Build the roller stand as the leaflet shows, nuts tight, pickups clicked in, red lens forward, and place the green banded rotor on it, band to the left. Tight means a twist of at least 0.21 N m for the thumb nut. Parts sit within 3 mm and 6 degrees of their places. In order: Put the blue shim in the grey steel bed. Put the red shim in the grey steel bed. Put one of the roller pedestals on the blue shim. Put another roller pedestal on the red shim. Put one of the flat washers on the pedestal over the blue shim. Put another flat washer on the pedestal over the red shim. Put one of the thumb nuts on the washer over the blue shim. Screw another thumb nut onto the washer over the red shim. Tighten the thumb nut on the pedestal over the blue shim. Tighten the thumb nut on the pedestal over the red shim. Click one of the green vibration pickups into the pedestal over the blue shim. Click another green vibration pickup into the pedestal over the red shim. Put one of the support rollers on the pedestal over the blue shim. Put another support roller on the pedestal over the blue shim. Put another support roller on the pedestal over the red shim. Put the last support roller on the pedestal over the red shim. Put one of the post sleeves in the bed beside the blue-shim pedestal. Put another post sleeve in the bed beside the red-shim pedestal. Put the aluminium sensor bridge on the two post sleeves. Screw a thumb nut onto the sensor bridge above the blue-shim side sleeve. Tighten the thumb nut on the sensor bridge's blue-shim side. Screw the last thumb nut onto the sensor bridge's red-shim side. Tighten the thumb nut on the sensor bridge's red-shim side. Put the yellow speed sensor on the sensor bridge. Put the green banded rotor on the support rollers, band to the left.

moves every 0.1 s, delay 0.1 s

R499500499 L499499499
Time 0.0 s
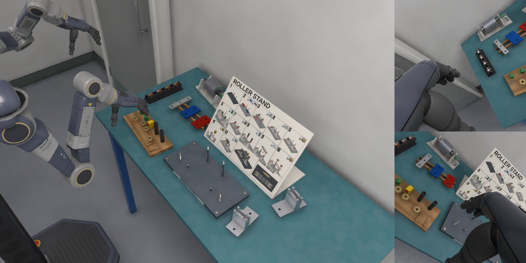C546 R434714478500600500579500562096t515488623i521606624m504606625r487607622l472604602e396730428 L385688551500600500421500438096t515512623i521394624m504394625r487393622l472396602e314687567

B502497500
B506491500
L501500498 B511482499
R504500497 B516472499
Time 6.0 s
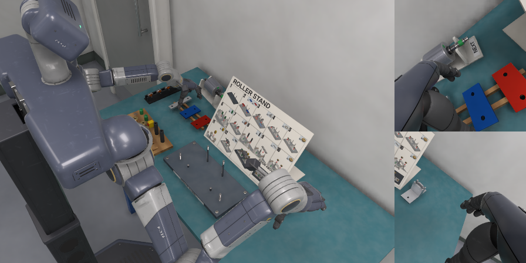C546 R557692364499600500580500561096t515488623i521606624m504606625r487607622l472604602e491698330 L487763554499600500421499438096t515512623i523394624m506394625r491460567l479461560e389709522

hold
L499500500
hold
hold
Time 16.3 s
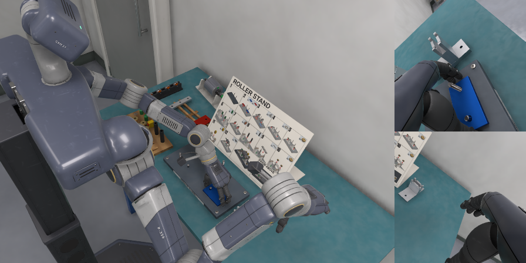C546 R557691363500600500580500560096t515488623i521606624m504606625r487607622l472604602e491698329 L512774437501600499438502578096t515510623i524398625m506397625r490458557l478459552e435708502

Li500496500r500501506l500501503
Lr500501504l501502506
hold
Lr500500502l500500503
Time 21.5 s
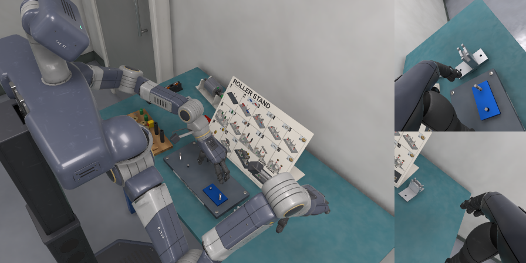C546 R557691363500600500580500561096t515488623i521606624m504606625r487607622l472604602e491698329 L507746447502600499426502567096t515512623i524397625m506394625r490460566l479461560e428700516

L484491540500481501500
L485498541500481501500
L486500541500481500500e468506511
L486500541500482500500
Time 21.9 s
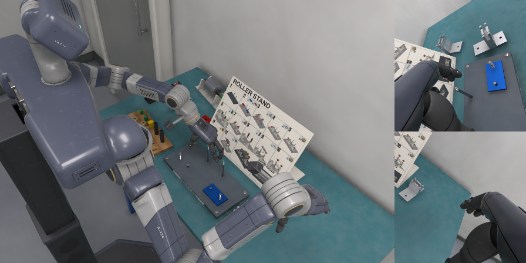C546 R557691364500600500580500560096t515488623i521606624m504606625r487607622l472604602e491698329 L500743467502600499408502540096t515512623i524397625m506394625r490460566l479461560e414703522

L487500541501482501500
L489499542501481501500
L492499542500481500500
L493500542500481500500e481502502
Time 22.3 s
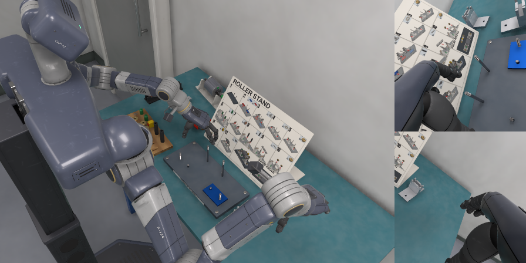C546 R557691363500600500580500560096t515488623i521606624m504606625r487607622l472604602e491698329 L497743483501600499401502516096t515512623i524397625m506394625r490460566l479461560e402706524

L494500542500481500500
L496499543501482500500
L498499543501482501500
L500500543500481501500
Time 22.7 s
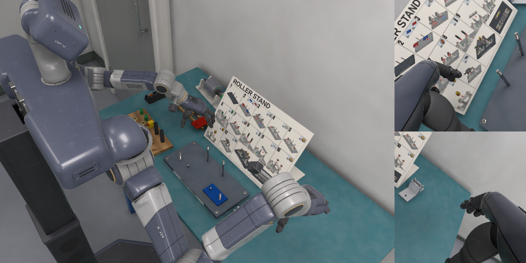C546 R557691364500600500580500560096t515488623i521606624m504606625r487607622l472604602e491698329 L496743504501600500401501484096t515512623i524397625m506394625r490460566l479461560e396707524

L501500543500481500500
L502500543500481500500e501497502
L502500543501481500500e504495503
L503506542501482500500e505498501
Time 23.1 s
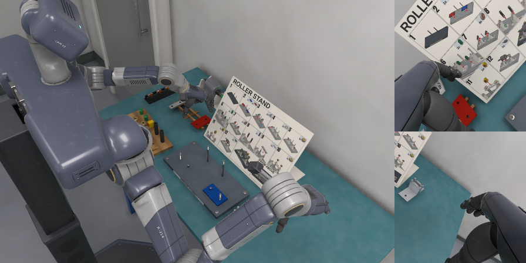C546 R557691364500600500580500560096t515488623i521606624m504606625r487607622l472604602e491698329 L497744521501600500408500460096t515512623i524397625m506394625r490460566l479461560e396706524

L504518540500483500500e507503497
L505530534500485500500e508506494
L506539525501489500500e509508492
L505539515501494499500
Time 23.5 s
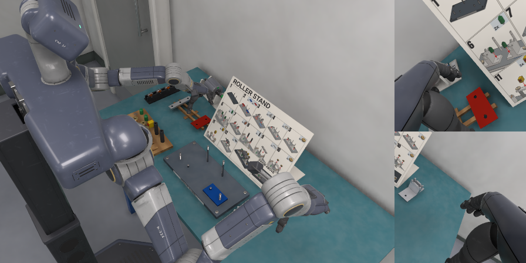C546 R557691364500600500580500560096t515488623i521606624m504606625r487607622l472604602e491698329 L500755536500600500420500441096t515512623i524397625m506394625r490460566l479461560e399708522

L502531506500497499500
L500518501
L499507500
hold
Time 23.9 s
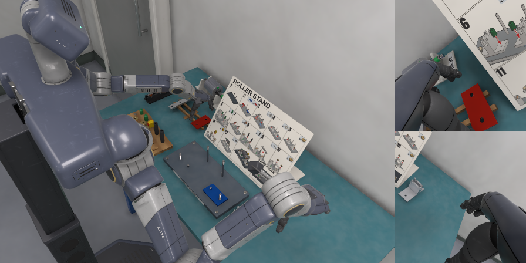C546 R557691363500600500580500560096t515488623i521606624m504606625r487607622l472604602e491698329 L501765537501600500421500438096t515512623i524397625m506394625r490460566l479461560e400711520

hold
hold
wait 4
L499507501
L499514501501500501500
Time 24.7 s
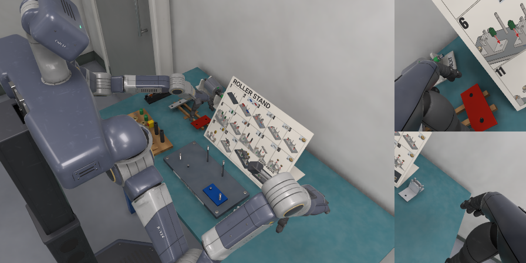C546 R557691363500600500580500560096t515488623i521606624m504606625r487607622l472604602e491698329 L501766538501600500421500439096t515512623i524397625m506394625r490460566l479461560e400711519

L499520500
L499522500
L498521500e502503497
L498516500
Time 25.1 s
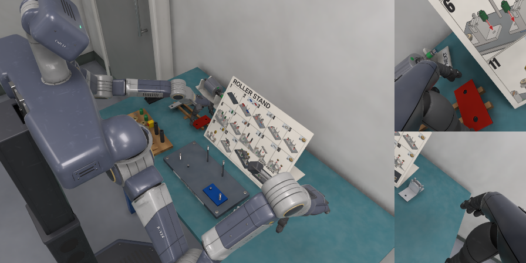C546 R557691364500600500580500560096t515488623i521606624m504606625r487607622l472604602e491698329 L501774538499600500421500439096t515512623i524397625m506394625r490460566l479461560e402713517

L499509500
hold
hold
L498499500
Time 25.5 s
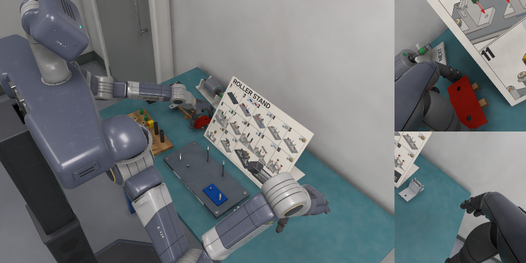C546 R557691363500600500580500560096t515488623i521606624m504606625r487607622l472604602e491698329 L501777538500600501421500439096t515512623i524397625m506394625r490460566l479461560e402713517

hold
Lt500494501i500501500m500502500
Lt500490501i500504500m500505500
Lt500491501i500503500
Li500495499m500505500
Lt500499501m500505500
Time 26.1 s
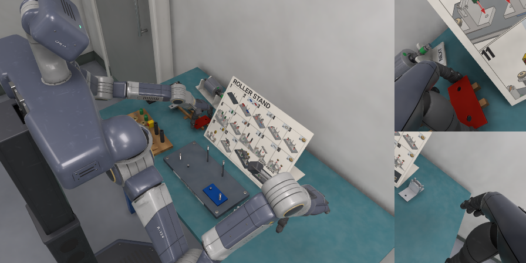C546 R557691364500600500580500560096t515488623i521606624m504606625r487607622l472604602e491698329 L501777538500600501421500439089t515504624i524402627m506399625r490460566l479461560e402713517

Lm500505500
Lm501500500
Lt500492501i500501500m500502500l500500499
Lt500484501i500504501m500505500r500500497l500500497
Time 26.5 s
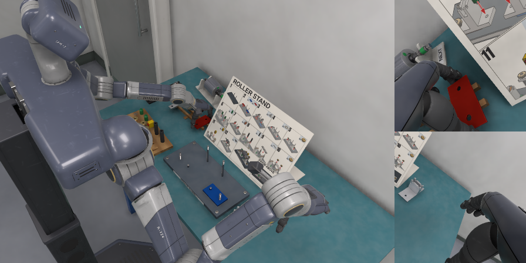C546 R557691364500600500580500560096t515488623i521606624m504606625r487607622l472604602e491698329 L501777538500600501421500439088t515503625i524400626m506401625r490460566l479461560e402713517

Lt500479500i500506501m500509500
L499499500m500510500r500500497l501500497
L499494500t501482501r500500497l501499498
L499487500l501499498
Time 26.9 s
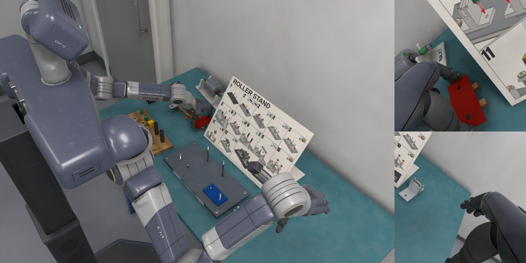C546 R557691364500600500580500560096t515488623i521606624m504606625r487607622l472604602e491698329 L501776538500600501421500439084t515501624i524401626m506402625r490460562l479460556e402713517

L499482501r500500497l500500498
L498482500
L498488500r500499497l500500498
hold
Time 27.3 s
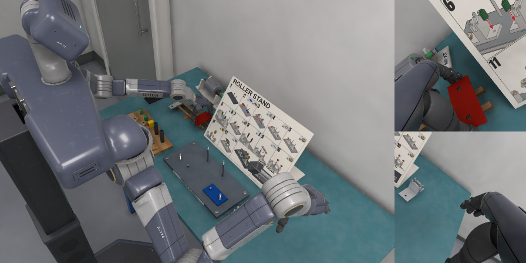C546 R557691363500600500580500560096t515488623i521606624m504606625r487607622l472604602e491698329 L501770538500600501421500438084t515502625i524402627m506402625r490460559l479460554e401712518

Li499503501r500499498l500499498
L499499500
hold
L496492498500502499500i500504501r500499499l500499499
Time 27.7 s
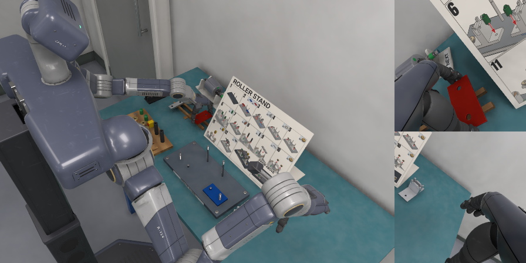C546 R557691364500600500580500560096t515488623i521606624m504606625r487607622l472604602e491698329 L501770538500600501421500439085t515501625i523401626m506402625r490459557l478459552e401712518

L492484496500504499500
L487477491499508500500e485494508
L483472486499513500500i500505501r499498499e479492509
L481476482499516500500e477494507
